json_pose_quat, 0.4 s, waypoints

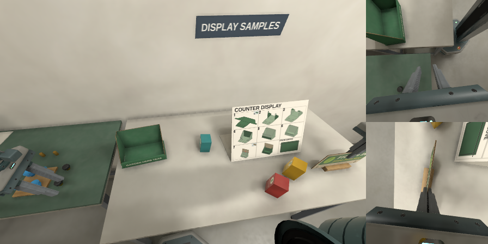R 323 -878 104, -3 0 -100, 100 -6 -3, 2. L 405 390 182, 1 -26 -97, -100 -4 0, 40. Base. Head -11 45. Camera 132 -17 685, 70 -14 -70, -20 -98 0
{"right": {"position": [0.323, -0.878, 0.104], "rotation": [0.008, -0.729, -0.685, 0.011], "gripper": 0.002}, "left": {"position": [0.405, 0.390, 0.182], "rotation": [0.090, 0.715, -0.687, 0.095], "gripper": 0.040}, "base": [0.000, 0.000, 0.000], "head": [-0.200, 0.780]}

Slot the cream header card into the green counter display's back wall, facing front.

{"right": {"position": [0.328, -0.869, 0.143], "rotation": [0.006, -0.729, -0.685, 0.008], "gripper": 0.003}, "left": {"rotation": [0.091, 0.715, -0.687, 0.095]}, "head": [-0.198, 0.779]}
